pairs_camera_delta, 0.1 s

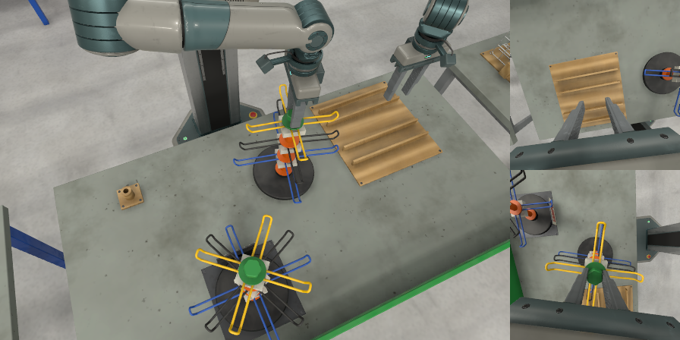R 96 -134 813, -1 48 88, -16 -87 47, 33. L 407 -222 934, -2 48 88, -93 31 -18, 50. Base. Camera 944, 1 -47 -88

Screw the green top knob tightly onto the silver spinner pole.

R: position x=+1 y=+0 z=+1 rotation rx=-0.4 ry=+16.3 rz=+30.4 grip=-5 | L: position x=+0 y=+0 z=+0 | base forward=+0 left=+0 turn_left=+0.0
